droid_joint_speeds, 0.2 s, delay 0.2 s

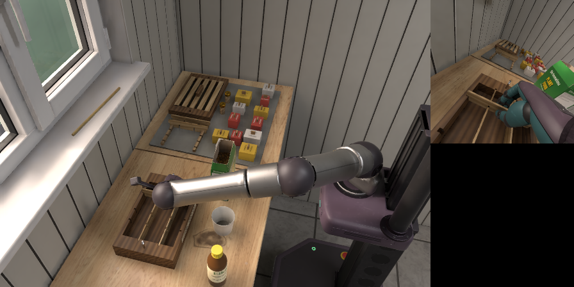R joints -51 67 -47 58 -1 72 121, 655 184 66, 26 -8 -96, -2 -100 8, 0, tips 16 40 124, 24 54 126, 6 54 126, -10 43 56, -22 42 51. Torso joints 681. Base. Camera 284 886 1052, 20 -70 -69, -96 -27 -1

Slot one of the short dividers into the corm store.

[0.00, -0.01, 0.00, 0.04, 0.00, -0.03, -0.01, 1.00, 0.000, 0.000, 0.000, 0.000, 0.000, 0.000, 0.000, 0.000, 0.000, 0.000, 0.000, 0.000, 0.000, 0.000, 0.000, 0.000, 0.000, 0.000, 0.00]
